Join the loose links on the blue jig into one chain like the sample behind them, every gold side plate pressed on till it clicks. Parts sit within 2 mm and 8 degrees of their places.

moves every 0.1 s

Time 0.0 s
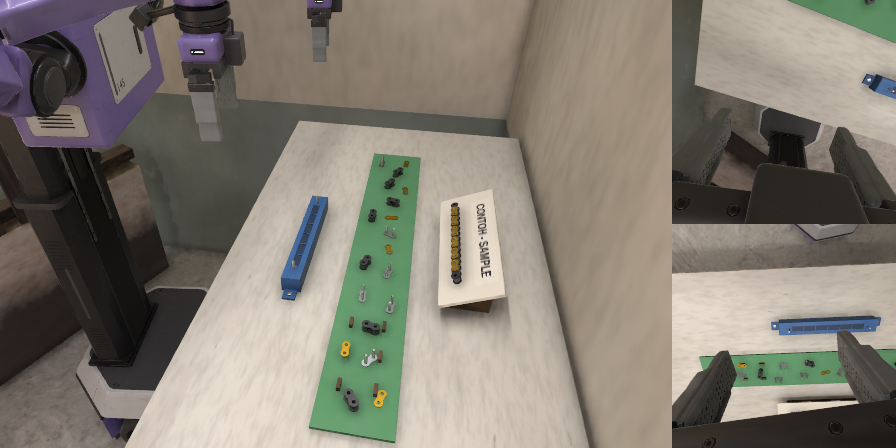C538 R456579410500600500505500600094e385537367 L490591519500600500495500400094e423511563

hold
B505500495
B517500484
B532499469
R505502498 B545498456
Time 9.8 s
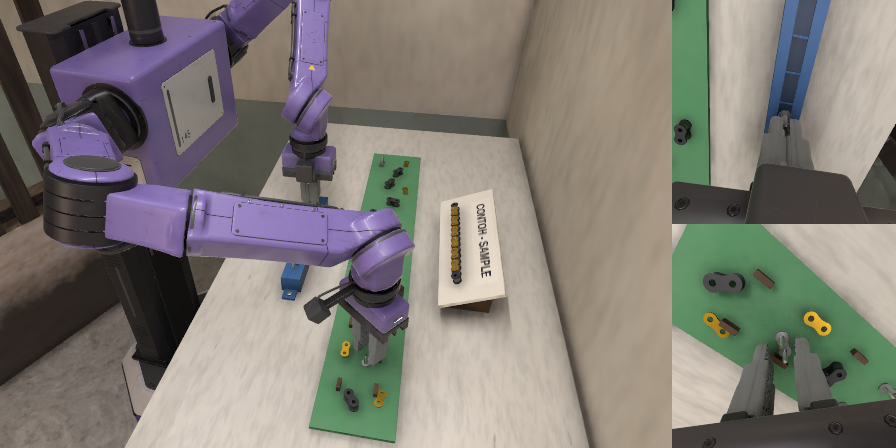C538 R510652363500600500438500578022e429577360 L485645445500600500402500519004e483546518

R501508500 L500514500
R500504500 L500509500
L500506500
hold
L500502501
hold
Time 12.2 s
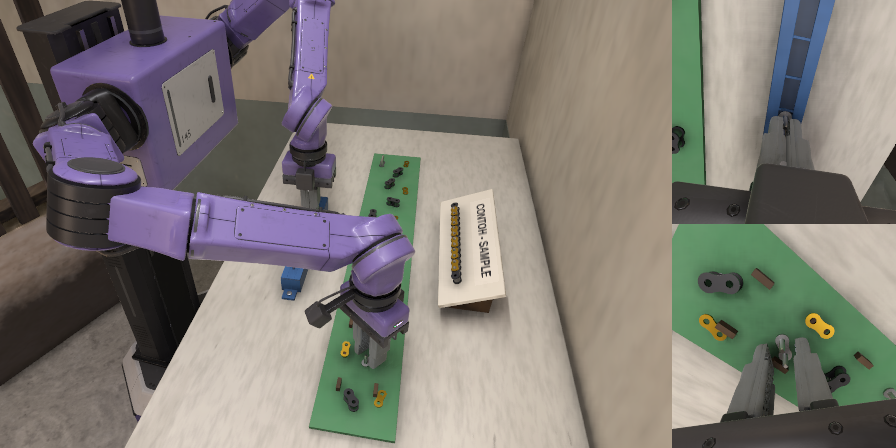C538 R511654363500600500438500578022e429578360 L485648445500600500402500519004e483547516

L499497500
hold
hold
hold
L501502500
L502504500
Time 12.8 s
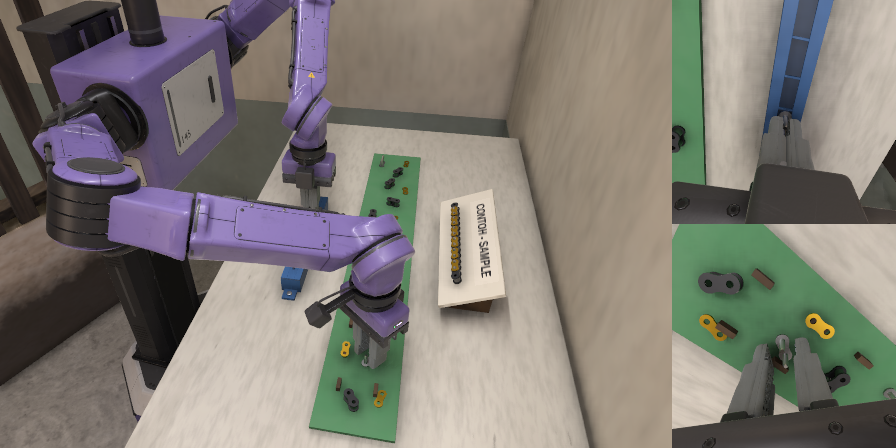C538 R510654363500600500438500578022e429578360 L485647445500600500402500519004e483547516

hold
hold
L500501500500501500500
hold
hold
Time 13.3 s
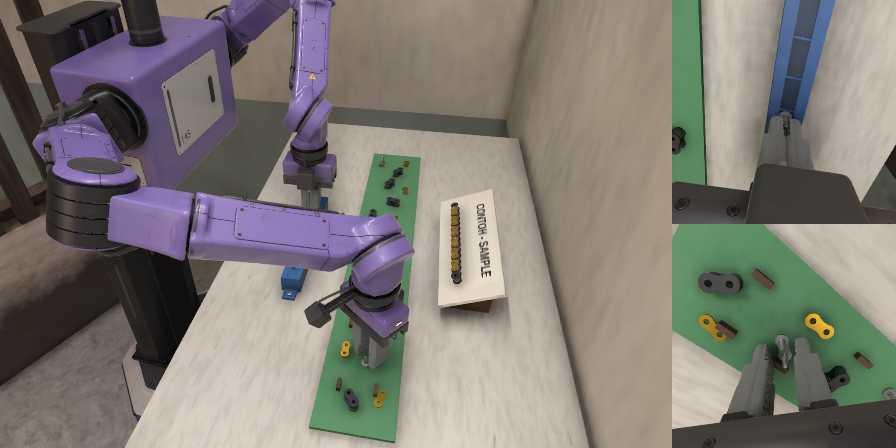C538 R510654363500600500438500578022e429578360 L486648445500600500402500519004e483547516

R500500500500500500478 L500501500500500500518
hold
hold
hold
R500498500 L500498501
R500490500 L500490501
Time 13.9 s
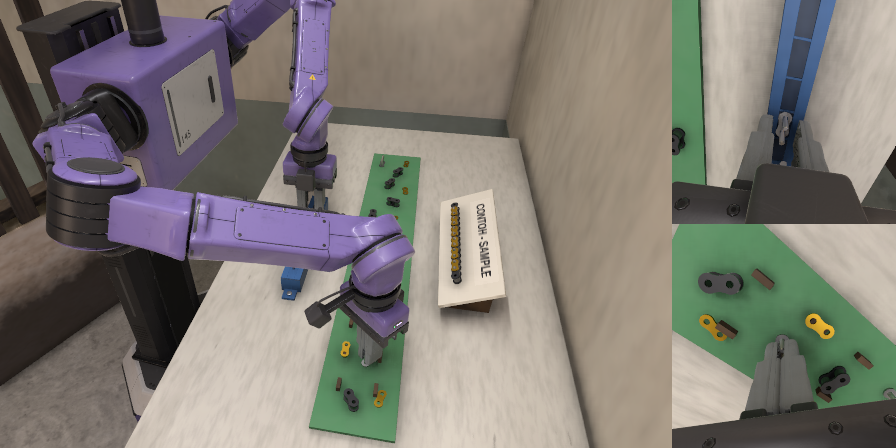C538 R510654363500600500438500578004e429578360 L486648445500600500402500519022e483547516

R499479502e496495499 L502482504
R496469512500498500500e493492498 L511484517
R491466524500494500500e490488498 L520492532
R487473539500490500500e490486499 L527498543500501500500
R483483549500487501500e491489499 L530500547
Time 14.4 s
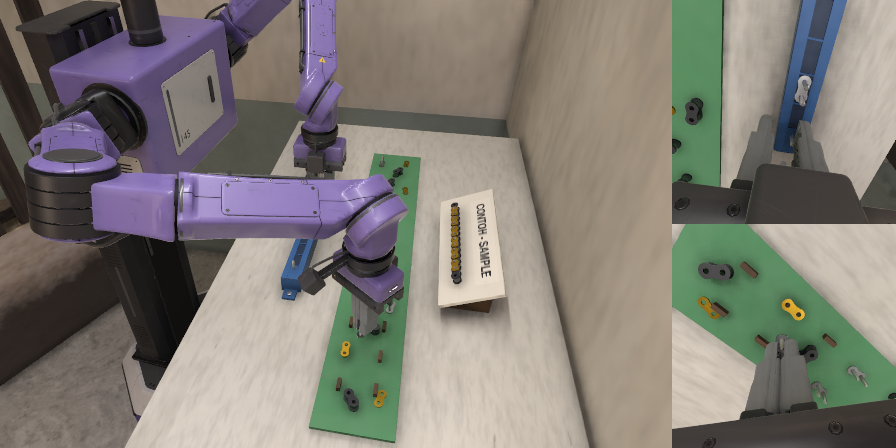C538 R508642370501600500433501574004e425574359 L492643455500600500402500520022e485544526

R481492555500486501500e495492500 L530500547
R480497556500485501500e498493501 L529500545501501500500
R480500557500485500500e502494503 L529500545e505506542
R480500557500485500500e505495504 L530500546501501500500
R480500557501485501500 L530501547501501500500
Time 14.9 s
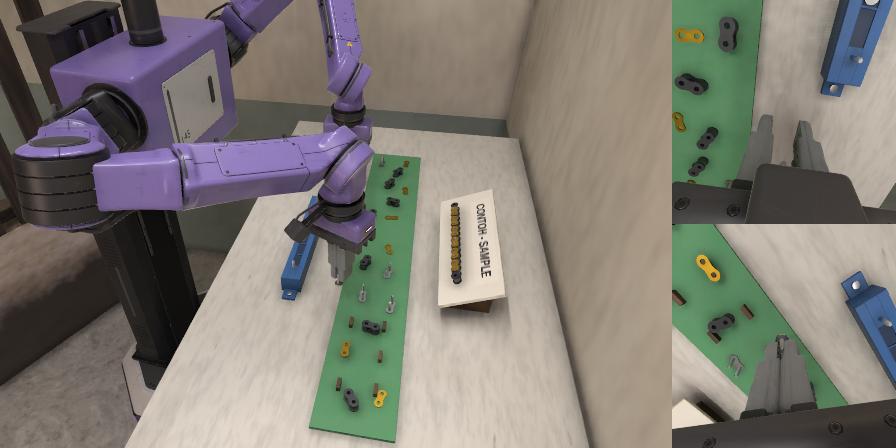C538 R499640396501600499418501557004e424571360 L506643476500600500402500521022e488546547

R480500557501485501500 L530500546500502500500
R479501557501485501500 L529500545
R479500557500485500500 L529500545
R480500556501485500500e519492515 L529504545501501500500e497513534
R481500553501485500500e521494516 L529508544e498516531
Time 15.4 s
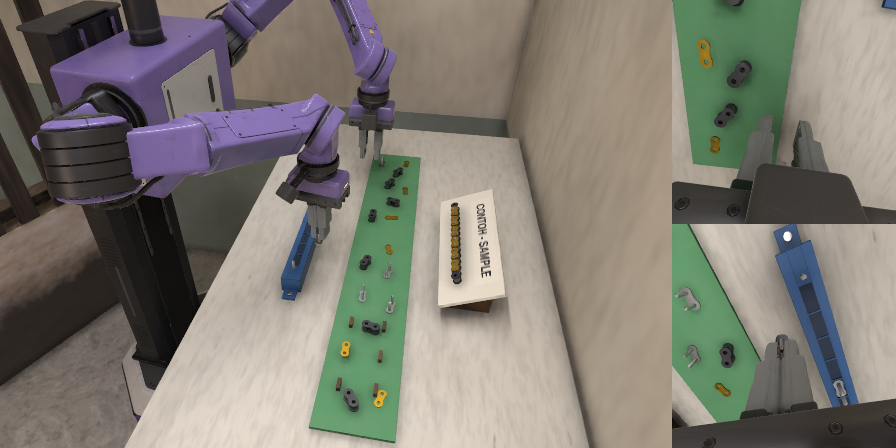C538 R490640422501600499406501535004e431566365 L520643497500600500403500523022e486550564

R484501546501486501500e520497515 L524513537
R487501536500488501500 L518515527501501499500
R491503523501492500500 L510515515
R495505513 L505512507
R498505505501498500500 L501507502500500500500
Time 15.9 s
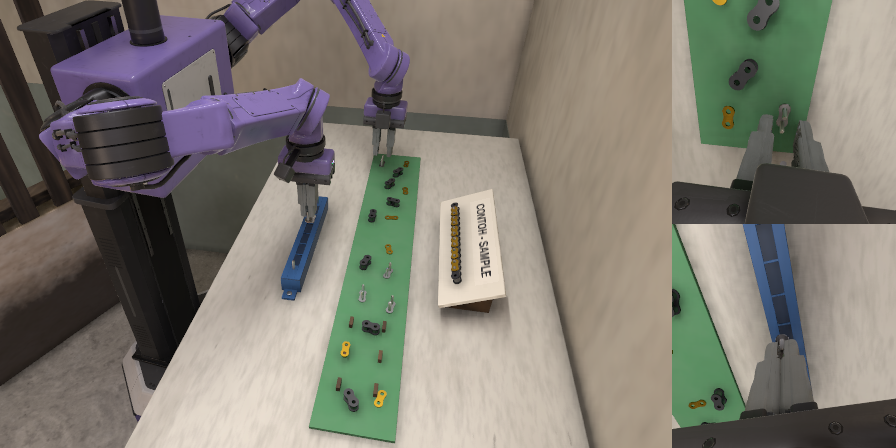C538 R485641437500600500402500520004e438565370 L527650509500600500403500525022e487556571

L500503500
R500500500
hold
hold
R499507500 L500504500
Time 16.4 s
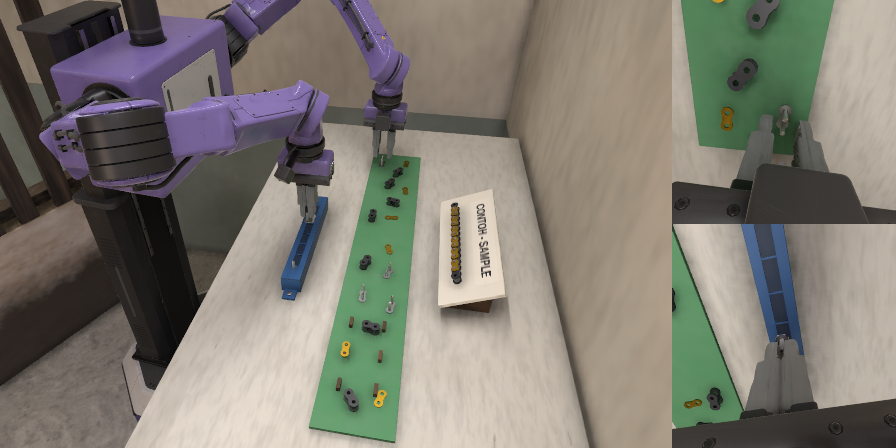C538 R484641438500600500402500519004e439565371 L527650509500600500403500525022e487556571

R499514500 L500508500
R500516501 L500510500
R500512501 L500507500
R500509500
R499507500
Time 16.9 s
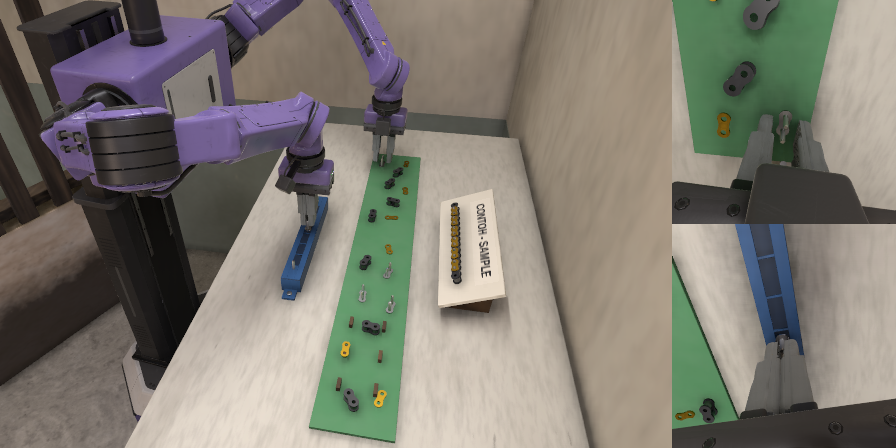C538 R484647438500600500402500519004e440567371 L528654509500600500403500525022e488557570

hold
hold
hold
R500500500500500500518 L500501500500500500478
hold
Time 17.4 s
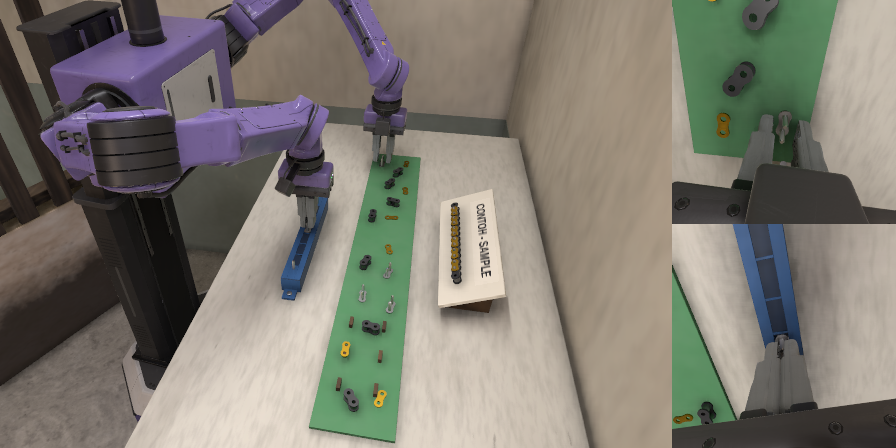C538 R484648438500600500402500519015e440567371 L527654509500600500403500525008e488557570

L500500500
hold
R500498500 L500498500
R501490500 L500490500
R503483497e495495498 L499480499
R513485484500501500500e493501494 L493470490
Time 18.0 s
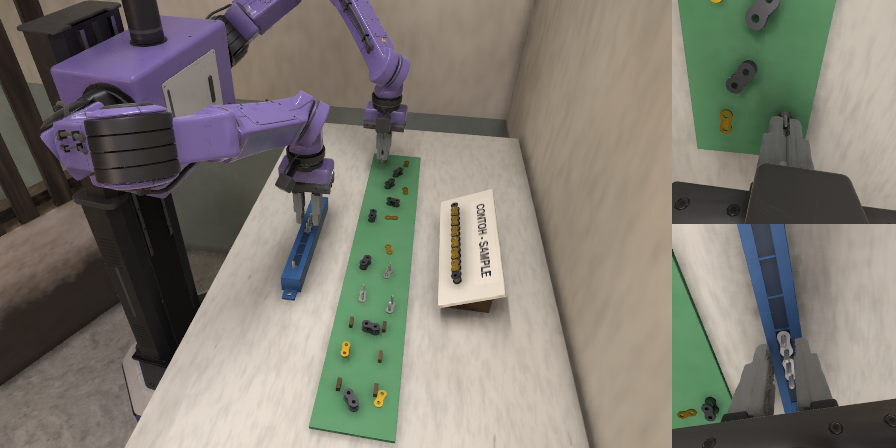C538 R485645438500600500402500519022e440566371 L527650509500600500403500525004e487556571

R523492469500502500500e491506490 L485466480
R532498457500504500500e491510489 L476472466500499500500
R536500452500504500500e493510491 L470483457
R538501451500505500500e496510493 L466493452500498501500
R538500451499505499500e499509496 L465498451
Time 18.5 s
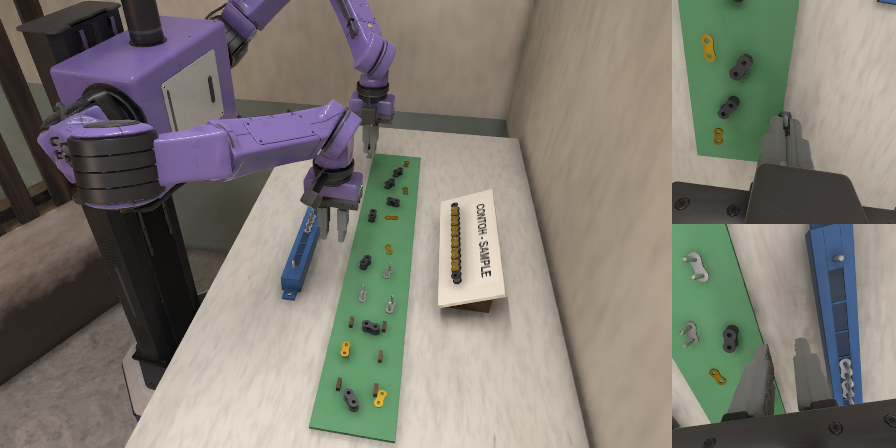C538 R499643420500600501403499524022e436570366 L517640494500600500403500523004e485547562

R538501452499505499500e502509498 L464500451500499500500
R538501452499504499500e506510501 L464500450500499500500
R537504453500504500500e509511503 L465500450499499500500
R534508456500505500500e511513504 L465500450499498501500
R528513465499505499500e511511505 L466500452
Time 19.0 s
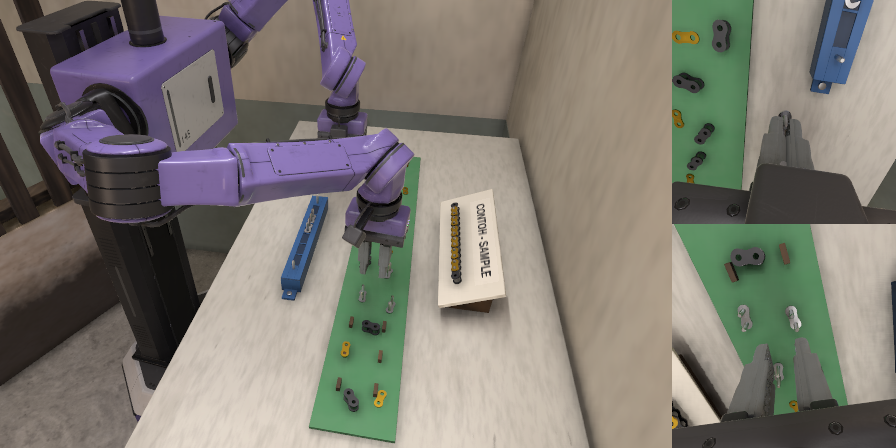C538 R514644399499600501405499530022e439575367 L502640473500600501402500521004e485543542

R521516474499504499500e510510505 L467500454499498500500
R512515485e507509503 L471501461
R506513493 L477502469499499500500
L485504480
R501503501 L493505489
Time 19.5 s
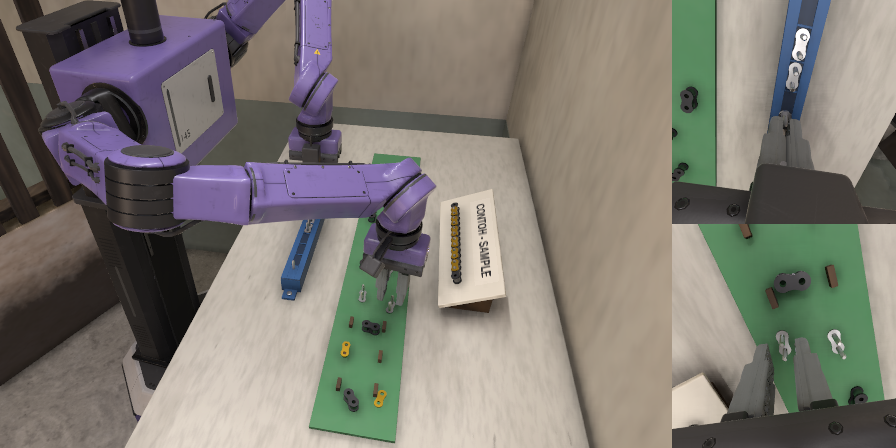C538 R521650390500600500406500534022e442579368 L488640454500600501402500519004e482542526

L497504496
R500500501 L499502499
hold
R500500500500501500500
hold
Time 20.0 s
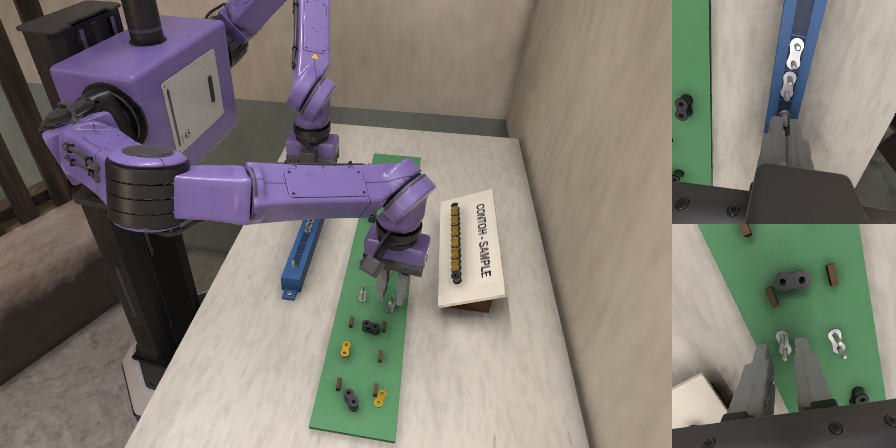C538 R521651390500600500406500535022e442579368 L487642453500600500402500519004e482542524

hold
R500504500 L501507500
R500509500 L501513500e505507496
R500510500 L500515500e505508495
R500508500 L500512500e504506496
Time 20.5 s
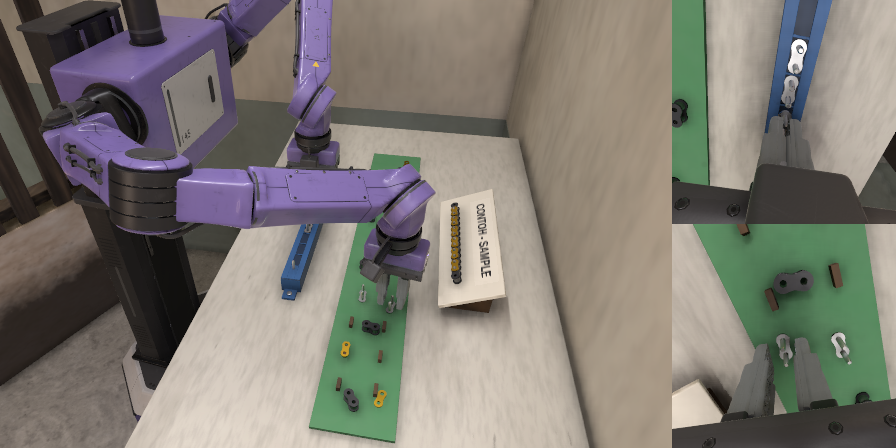C538 R521653390500600500406500535022e442580368 L487646453500600500402500519004e483544523

R500504500 L500509500
L499506500
L500504500
hold
hold
R500500500500500500478 L500501500500499500518
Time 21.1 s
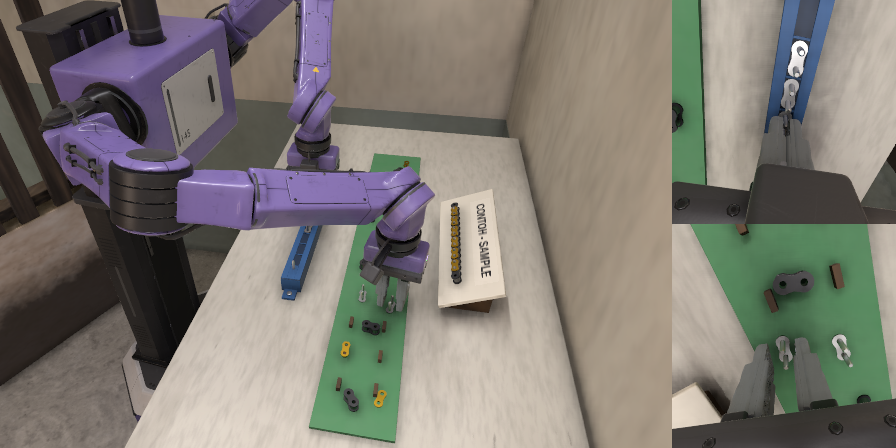C538 R521654390500600500406500535022e443580368 L487648453500600500402500519004e484545522

hold
L500501500500500500500
hold
R500494500 L500494501
R500485500 L500485501
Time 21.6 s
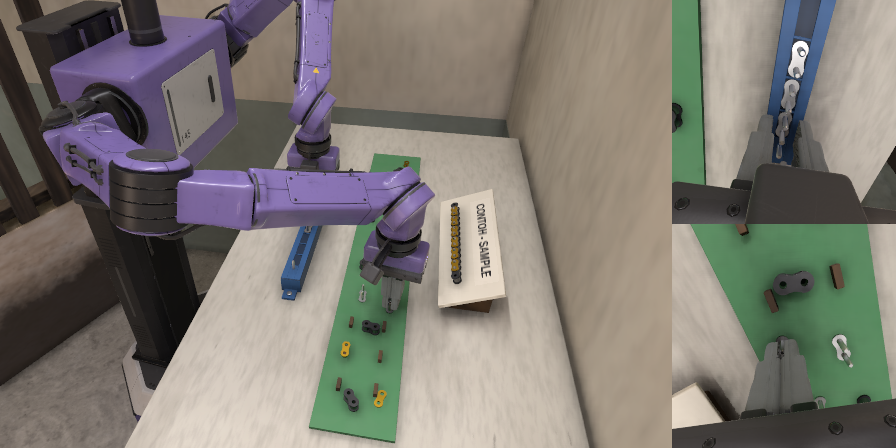C538 R521654390500600500406500535004e442580368 L487648453500600500402500519022e484545522

R494474504 L509482501
R484466510500498500500 L524488500500501500500
R471467517500497500500e478483488 L538495501
R458477524500495501500e471487484 L544500501500502500500
R448488529500495501500e469491483 L545503501500503500500
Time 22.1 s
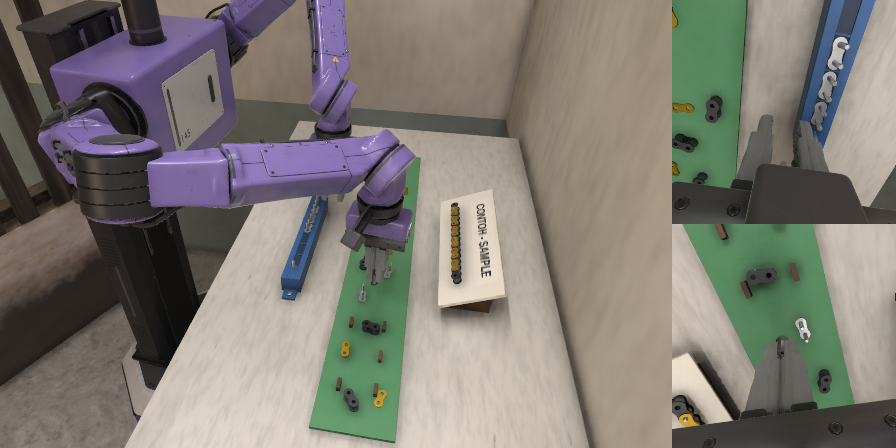C538 R512641396501600500405501532004e435573364 L499643453500600500402500520022e486547525

R443495531500494501500e469494484 L544506501500503499500
R443498532501494501500e471496486 L540510501500503499500
R446500530501494501500e476498490 L534514501500503499500
R453501527500494501500e481499492 L524515500
R461502522500494501500 L514514500
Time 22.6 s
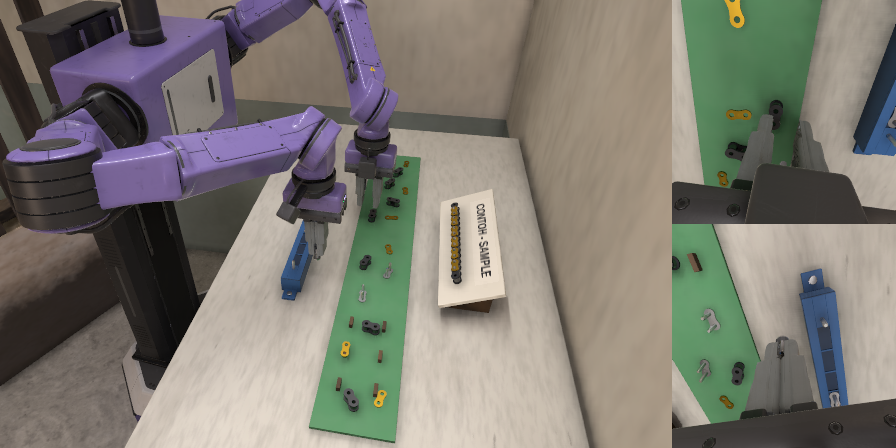C538 R488640409501600500403501523004e422571358 L516648454500600500403500525022e492555525

R471503516 L506510500
R482505509500498501500
R491506505500499501500 L500502500
hold
hold
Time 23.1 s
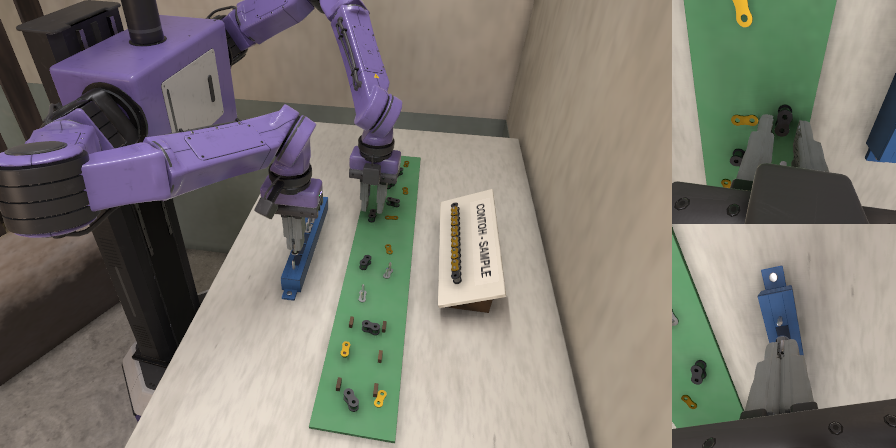C538 R480642414500600500402500519004e420571357 L517651454500600500403500525022e493557524

hold
hold
R500507501 L500505500500501500500
R501513501 L500510500
R501516501 L500513501
R501513500 L501510500
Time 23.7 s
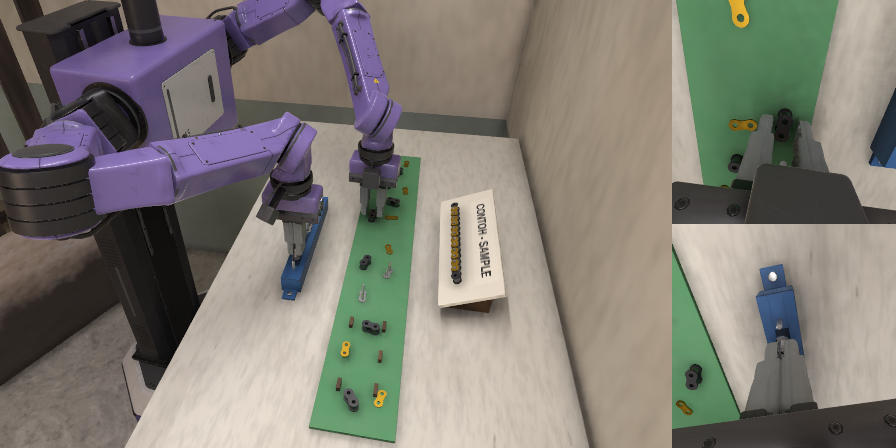C538 R480645414500600500402500519004e421573357 L517653454500600500403500526022e494558524

R499509500 L500507500
R499506500 L500505500
hold
hold
hold
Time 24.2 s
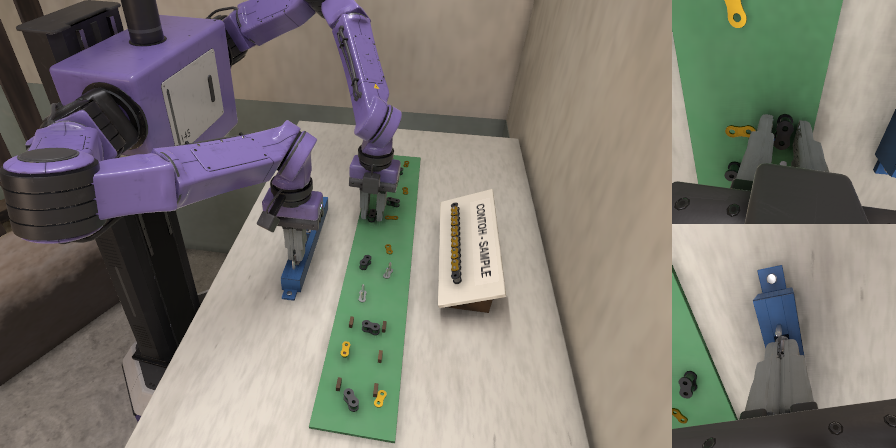C538 R480648414500600500402500519004e421573357 L517656454500600500403500526022e494559523

hold
hold
R500500501500499500518 L500499501500500500488
hold
R500500500 L500500500
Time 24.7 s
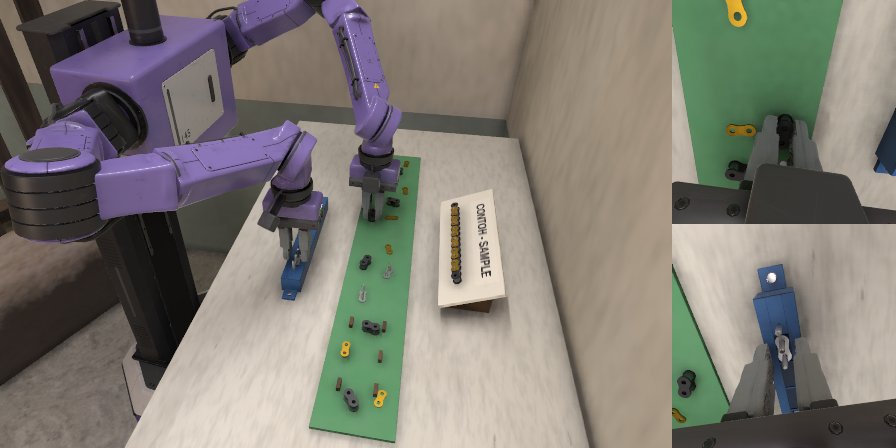C538 R480648414500600500402500518022e421573357 L518655454500600500403500526015e494559523

L500500500500501500494
R500495499 L500495500e501501503
R500485500 L500485500500500500504
R509481495 L494474499
R524487486e506498503 L483467497500499500500
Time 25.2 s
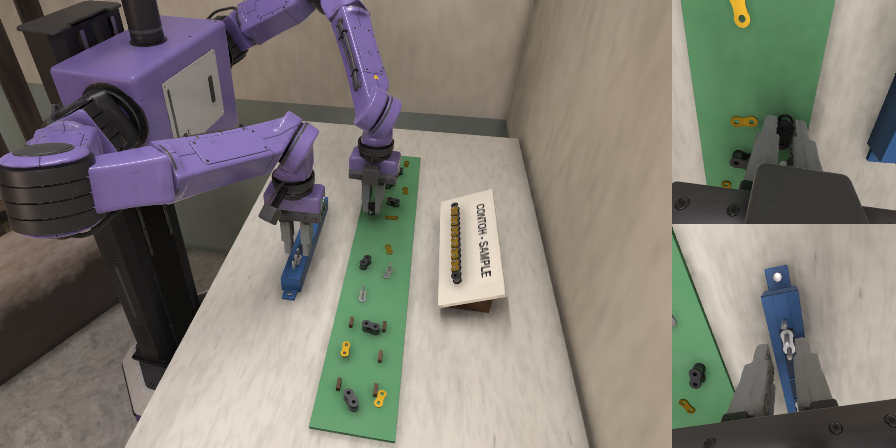C538 R481644414500600500402500518022e421572358 L517651454500600500403500526014e493557525

R538495478500499500500e514503505 L470469496500498500500
R544500474e518505506 L460478494500497501500
R546503474500498500500e521505508 L454489493500497501500
R545507474500498500500e522507509 L450496493501497501500
R540511477500497499500 L453499493501497501500
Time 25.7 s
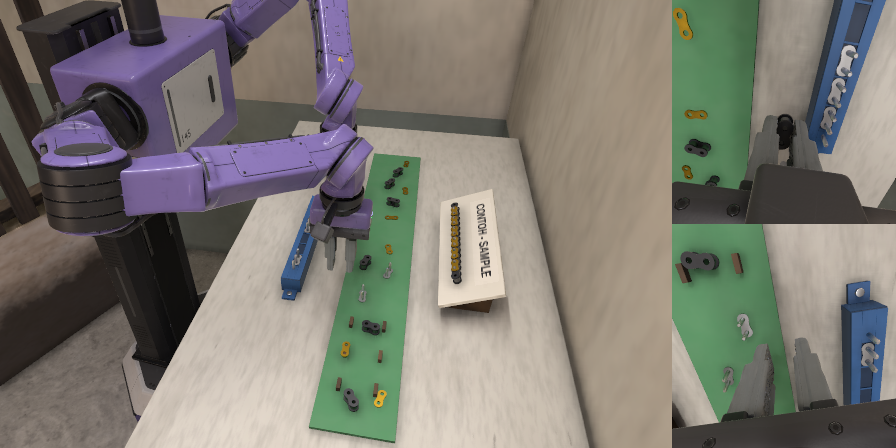C538 R502644402499600500401499516022e429574361 L497642451500600500402500522014e486547524

R532515481 L460500494500497500500
R522516487500498499500 L470502495500498500500
R513515493 L481505497
R506511497 L491505499500499501500
L497504500
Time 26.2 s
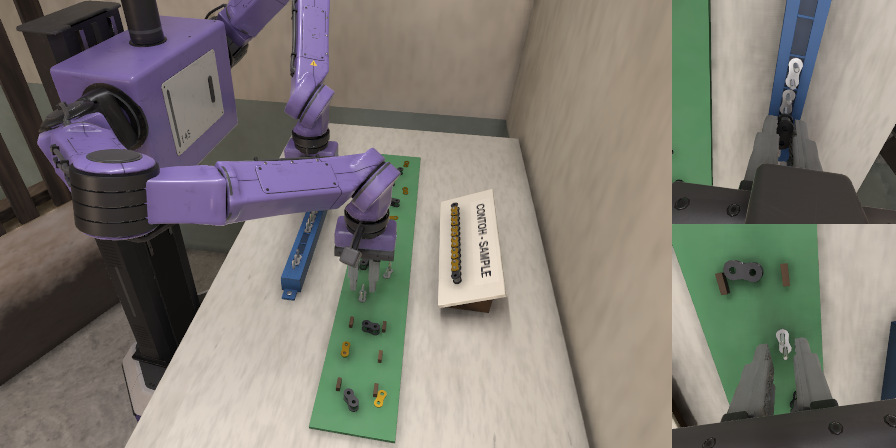C538 R510650397500600500401500514022e435577363 L486643449500600500402500519014e482544520

R500502500
hold
hold
hold
R500505500 L500502501
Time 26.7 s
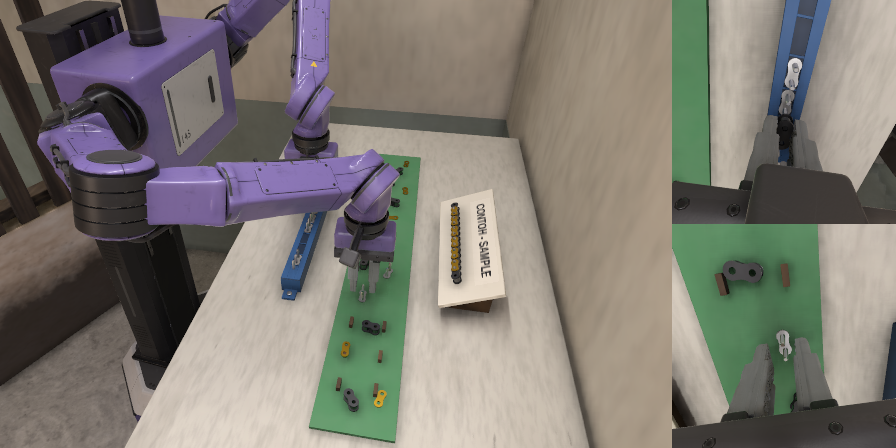C538 R509651397500600500401500514022e435577363 L486644449500600500402500519014e482544520

R500509500 L499505501
R499510500 L499509501
R500507501 L499512500
L500513500e505506497
L500510500
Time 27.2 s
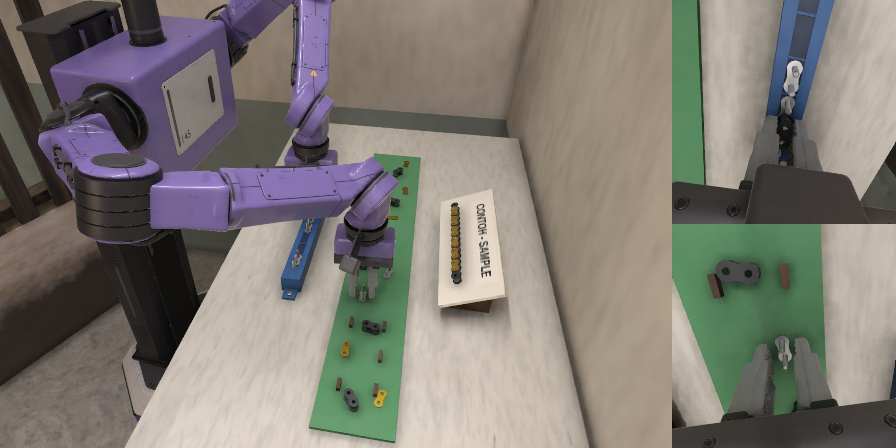C538 R509654397500600500401500514022e435579363 L486648449500600501402500519014e483546519

R500500500 L500506500
hold
hold
R500500500500500500478 L500500500500500500514
L500500500500500500508
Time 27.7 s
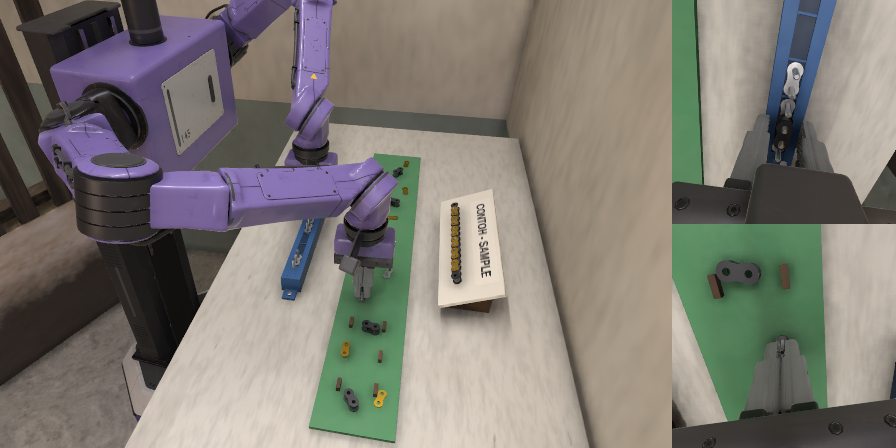C538 R509654397500600500401500514004e435579363 L486649449500600500402500519028e484546518

hold
hold
R500498500 L500498500
R500490500 L500490500
R498479502e496494499 L503481502
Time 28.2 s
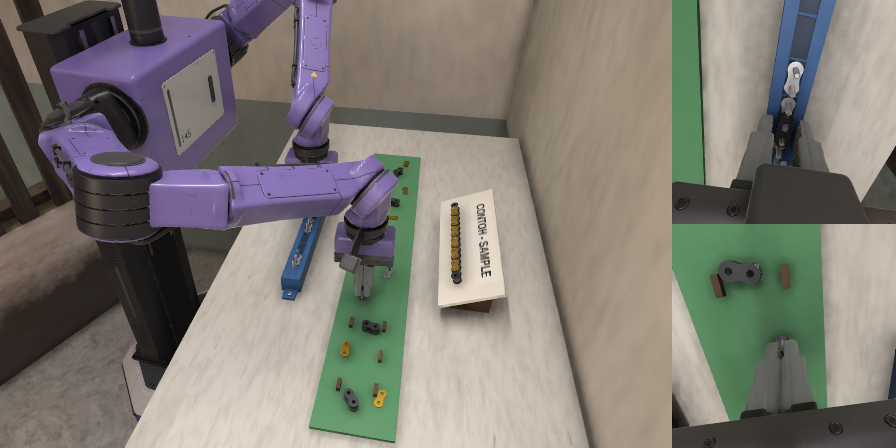C538 R509652397500600500401500514004e435578363 L486647449500600500402500519022e483546519

R492469509e493490498 L514481512500503500500
R484466519 L528488524500506500500
R477472529500501500500 L538495533500510500500
R472483536500502501500 L542499535500514500500
R468492540500502501500 L543500535500516500500e516514538
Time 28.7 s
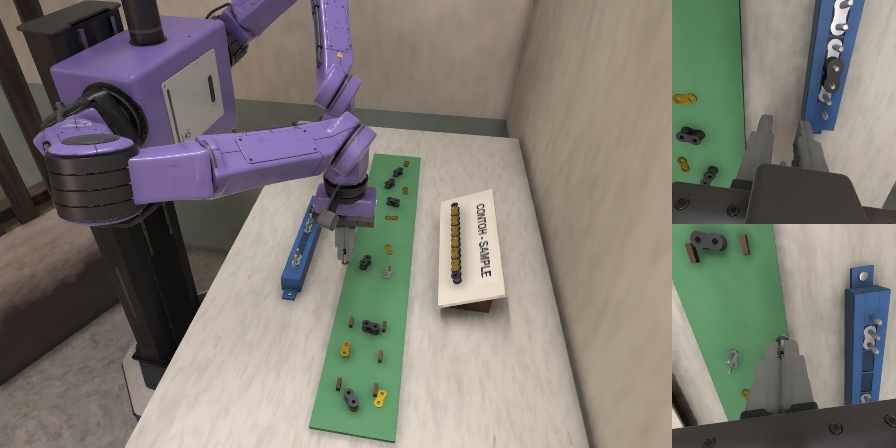C538 R501640408501600500401501515004e431572363 L501643461500600500406500533022e487546531

R466498541500502501500 L543500535500517500500e515516538
R466500541500502501500 L543500535500516500500e513517536
R467500541500502501500 L543501535500516499500e510516533
R471501536 L543504535501516499500e509518529
R476502529501502500500 L541508534501516499500
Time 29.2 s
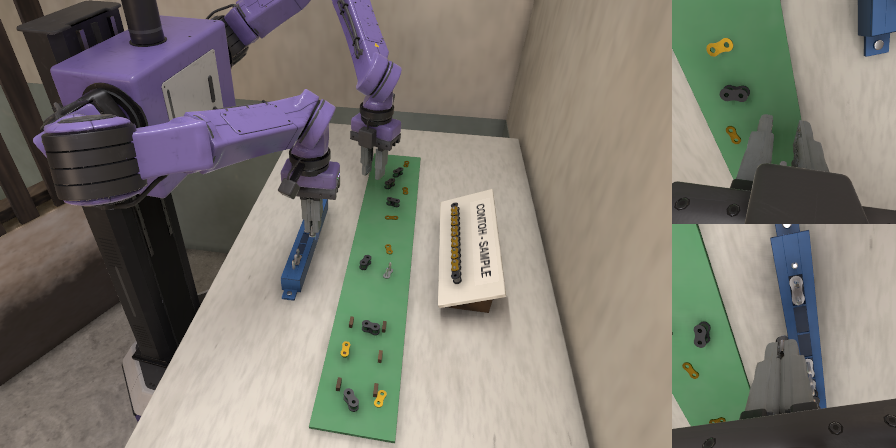C538 R486640426500600499402501518004e431567365 L521644477500600500417500556022e493554548

R484504519 L534513528501515500500
R491506511 L525516520500513500500
L515515511500509500500
L507513506500505499500
R499500500
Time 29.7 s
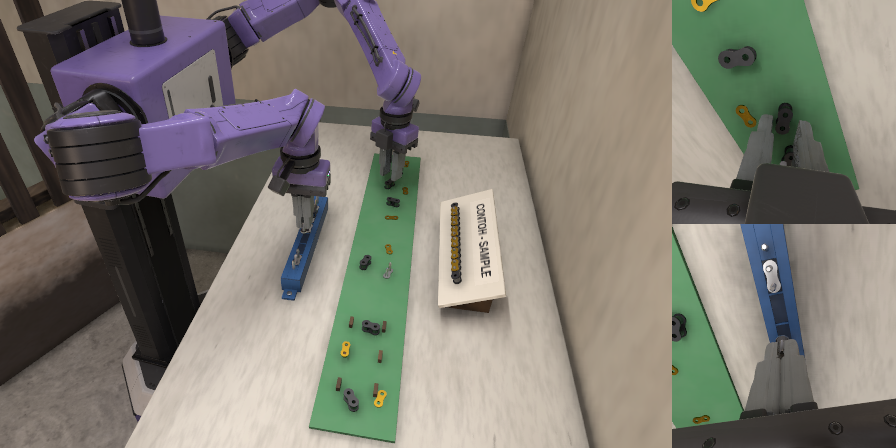C538 R483642430500600500402500519004e432566366 L530650484500600500428500569022e496561553

L500503500
hold
hold
hold
R500507500 L499505500
R500513500e505508500 L499510500
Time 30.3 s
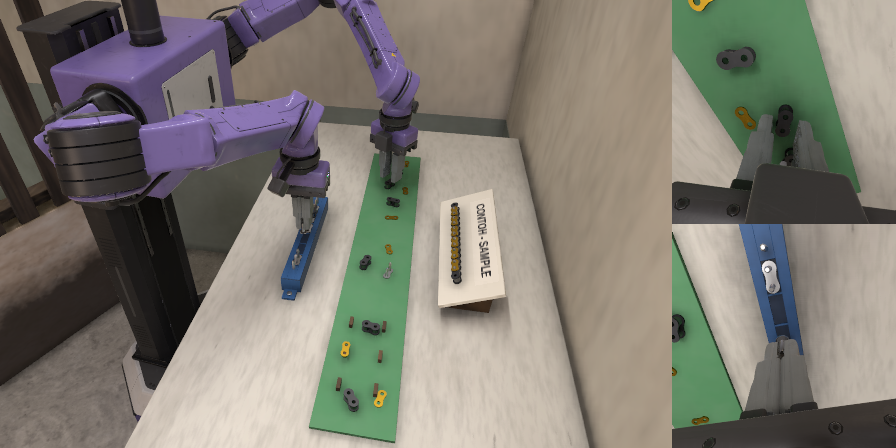C538 R483643430500600500402500519004e433566366 L530651484500600500428500569022e496561553

R500516500e505509499 L499513500
R500513500e504508499 L500511499
R500509500 L500508500
R499506500 L500504500
hold
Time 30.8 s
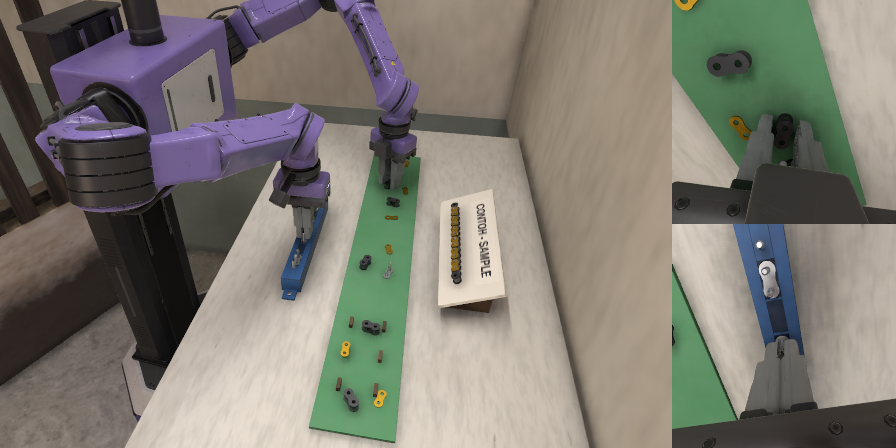C538 R483648430500600500402500519004e434569365 L530655484500600500428500569022e498563552

hold
hold
R500500500500500501518 L500500500500500500487
hold
hold
hold
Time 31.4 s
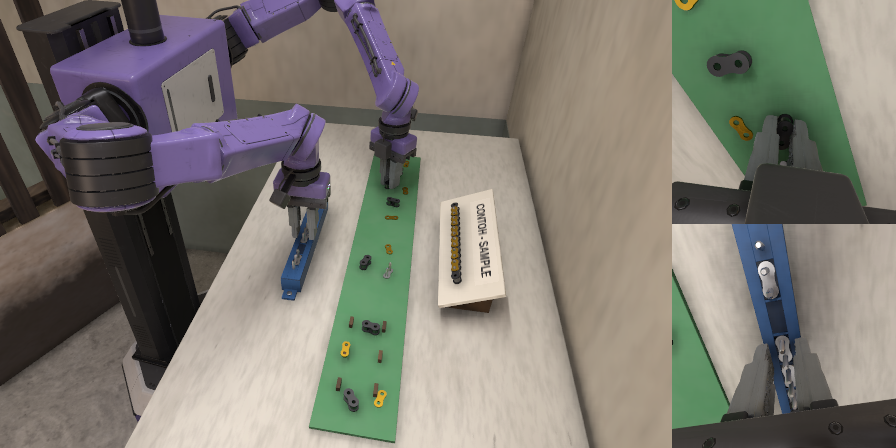C538 R483648430500600500402500519022e434570365 L530656484500600500428500569014e498563552

R500499500 L500498500500500500495
R500490500 L500490500
R503482499 L498480499
R517483492500501499500 L490470494500497500500e493487503
R533491485500503500500 L481467488500494500500e491482499
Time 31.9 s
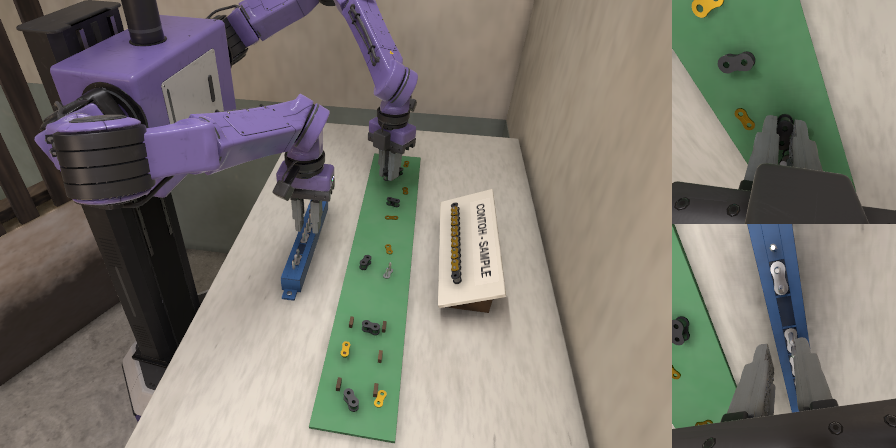C538 R485644429500600500402500519022e434567366 L529649484500600500427500568014e496560553

R544497479500506500500 L471473481500489501500
R547500478500508500500e514505508 L465483476500486501500
R547501477499509500500e516508509 L460492473500484501500
R547501478499509499500 L458496473500484500500
R546505478500509499500 L457499473500484500500
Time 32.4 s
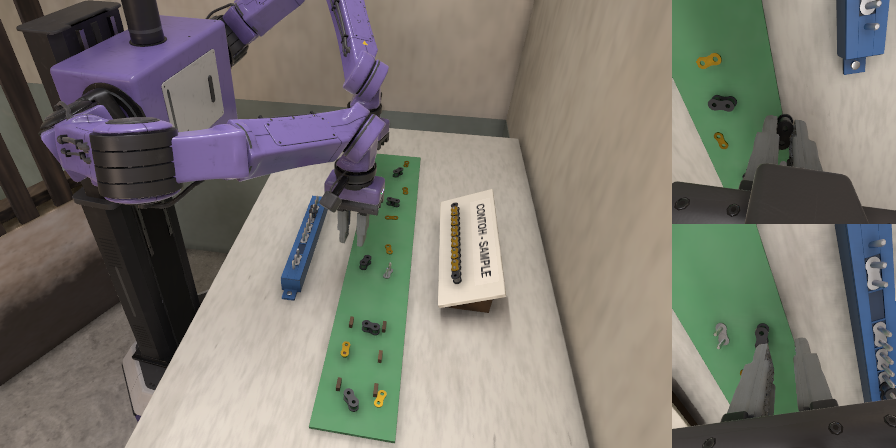C538 R508643418499600500405499532022e440570370 L511642472501600500413500549014e491551546

R545509479500508499500 L458500473500484500500
R538514482500508499500 L458500472500484501500
R529517486500507499500 L459500473500484501500
R517516492499505499500 L463500476500485501500e488490474
R508513496 L469501480499487500500
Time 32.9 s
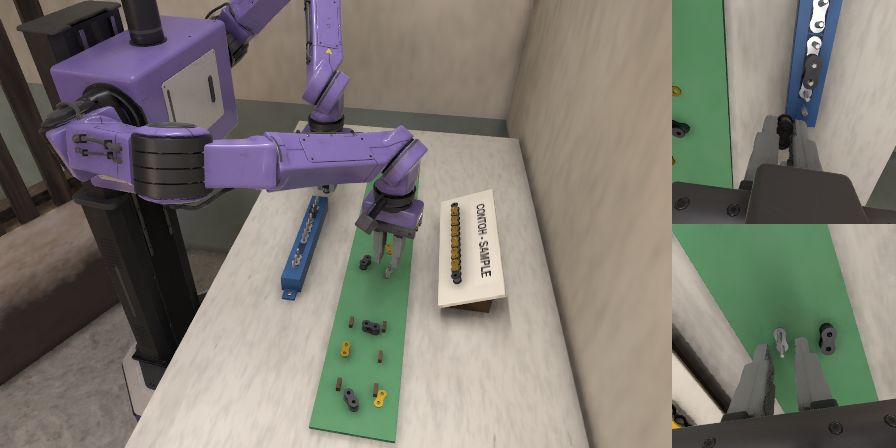C538 R522649411499600500409500542022e448574375 L492642460500600501403500525014e485543532

R503508499 L479503487499492500500
L488505493499495500500
L496505497
hold
hold
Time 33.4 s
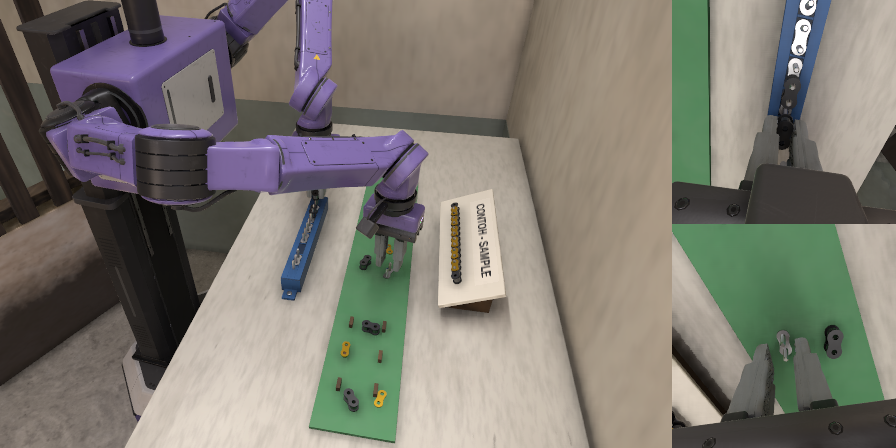C538 R522651411500600499409500542022e449575376 L488644457500600500402500519014e483542527

hold
R499504500501501500500e500505498 L500502501
R500508500e500507498 L500504502
R500509500e501507499 L500509501
R500506501 L500513500
R500503501 L500514501
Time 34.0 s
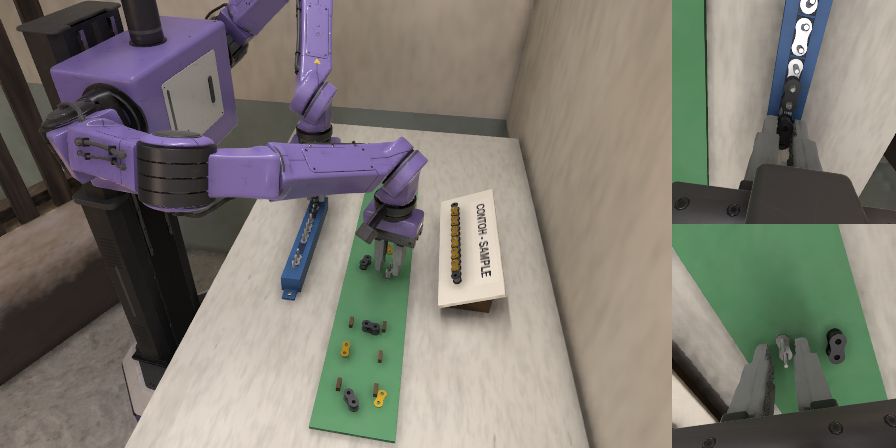C538 R522654411500600500410500543022e449577375 L488646457500600500402500519014e484543526

L500511501
L500506501
hold
L500501501501500500500
hold
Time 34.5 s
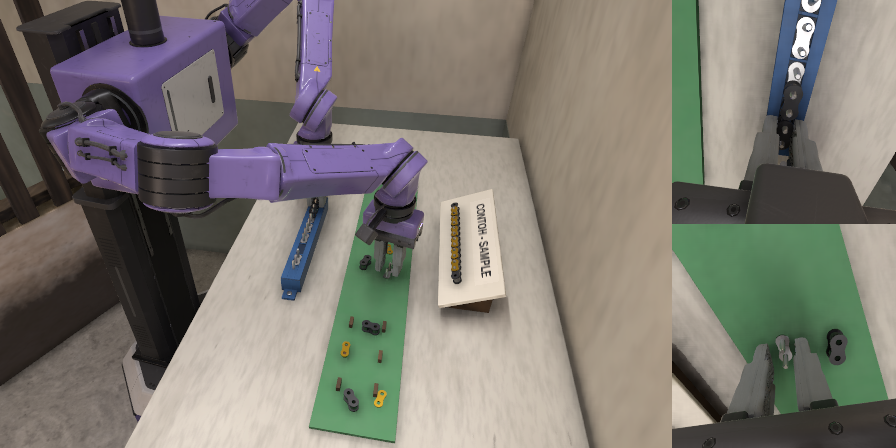C538 R522654411500600500410500543022e449578375 L488649457500600500402500519014e484544525

hold
L500500501
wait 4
R500500501500500500478 L500500501500500500514
L500500501500500500508
hold
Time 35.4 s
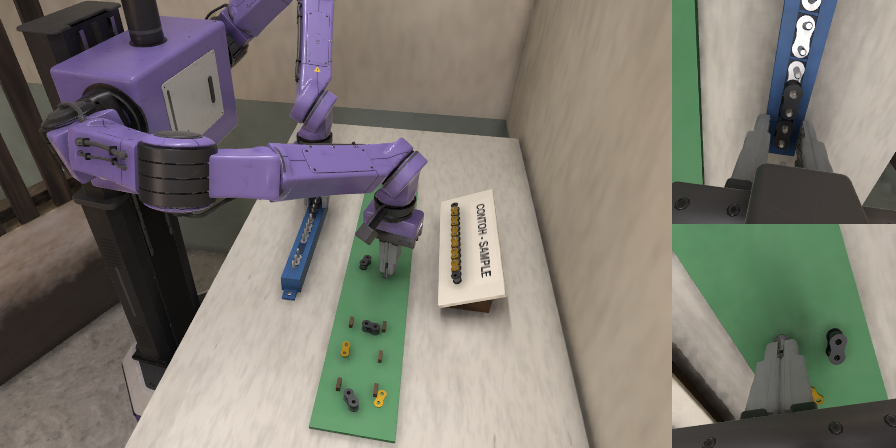C538 R522654411500600500410500543004e449578376 L488649457500600500402500519028e484545525

hold
R500494500 L500494500
R500484500 L500485500
R494474502 L507480506500502500500
R482467505500498500500 L520484517500504500500
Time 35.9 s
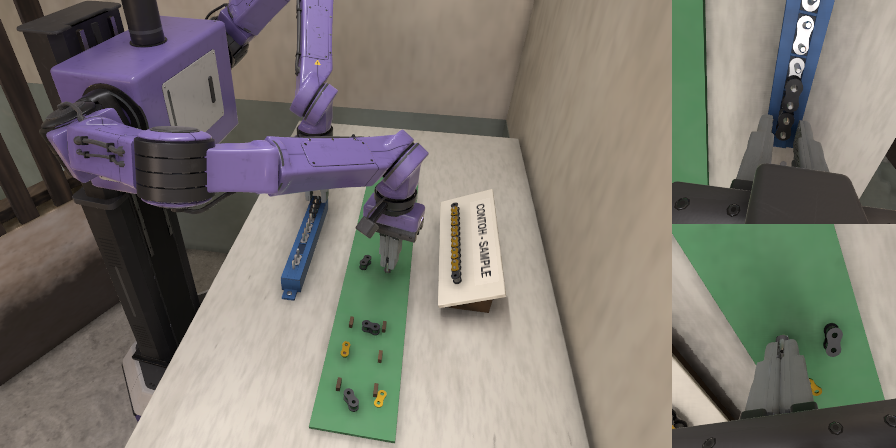C538 R522649412500600500410500543004e448575375 L489645458500600500402500519022e483543527

R470469508499495500500e479483486 L532491527500508500500e512506533
R460477511500493501500e475487482 L538497532500511500500
R453488513500492501500e474491481 L540500533500514500500
R450496513500491501500e474493482 L540501533500515500500
R448499513500491501500e475497483 L539500532500516500500
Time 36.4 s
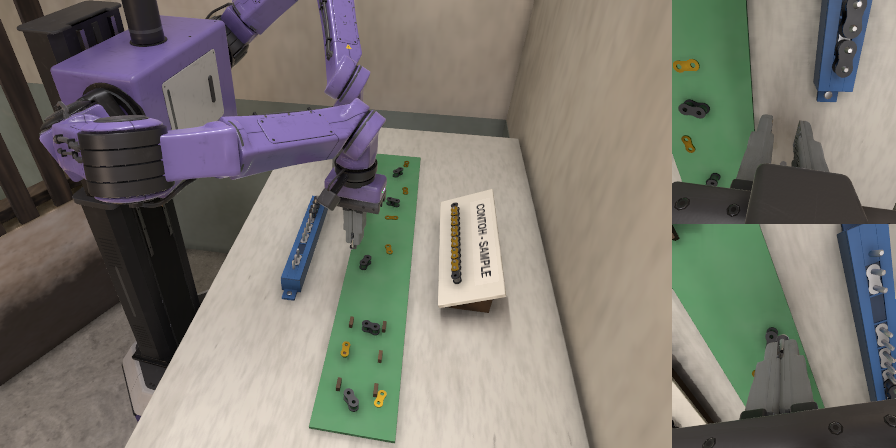C538 R504640416501600500406501533004e437569368 L505643471500600500407500537022e489547543

R448501513500491501500 L538500533501516500500
R452501513500492501500 L539500533501515499500
R459502511500492501500 L540501533501515499500
R470503508500493502500 L540503533500515500500
R481505505 L539506532500515500500
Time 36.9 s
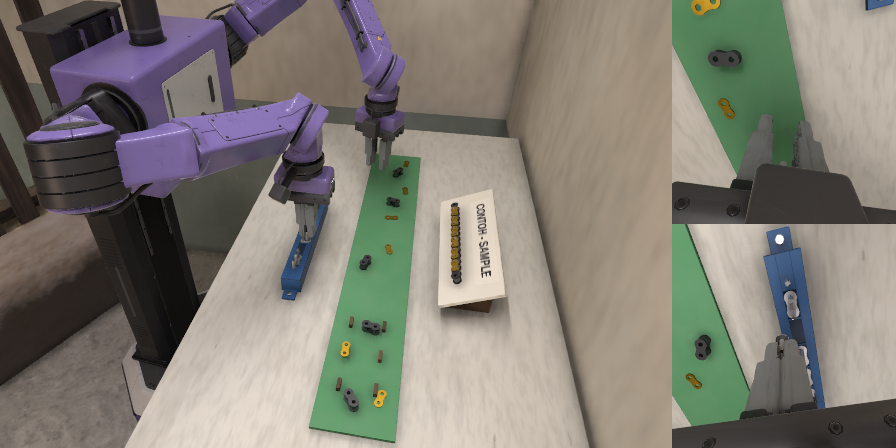C538 R484640422501600500402501520004e427568362 L524643487500600500419500559022e492555557

R490506502 L535510529500515500500e506521520
R496504501 L528515524500514499500
L519516516500511499500
L511514509
L504510503
